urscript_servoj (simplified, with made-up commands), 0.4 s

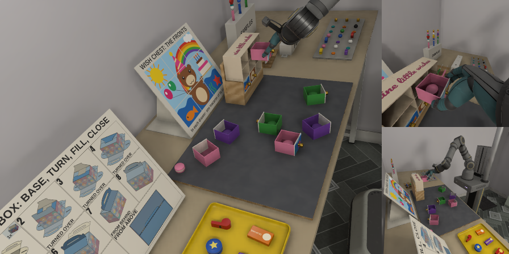R joints 31 29 51 111 92 -67 -6, 552 -33 171, 64 -5 -77, -8 -100 1, 48, tips 13 8 104, 18 68 105, 4 68 105. Torso joints 530. Base. Camera 311 948 677, 41 -68 -61, -91 -38 -19
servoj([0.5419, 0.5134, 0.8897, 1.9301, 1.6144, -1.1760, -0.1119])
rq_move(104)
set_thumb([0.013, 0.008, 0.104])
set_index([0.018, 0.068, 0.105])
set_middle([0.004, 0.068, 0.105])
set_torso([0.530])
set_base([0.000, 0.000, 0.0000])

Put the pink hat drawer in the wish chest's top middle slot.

servoj([0.5362, 0.5267, 0.8840, 1.9159, 1.6050, -1.1740, -0.1099])
rq_move(151)
set_thumb([0.014, 0.018, 0.104])
set_index([0.018, 0.062, 0.105])
set_middle([0.004, 0.064, 0.104])
